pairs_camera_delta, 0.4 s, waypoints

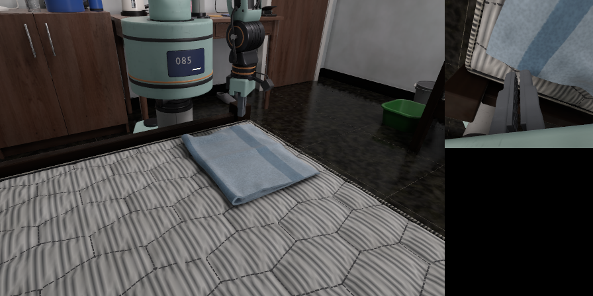R 55 -87 805, -1 86 50, -40 46 -80, 4. Camera 914, 2 -87 -50

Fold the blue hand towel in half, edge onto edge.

position x=+15 y=+25 z=+31 rotation rx=-0.2 ry=+11.5 rz=+6.6 grip=+3
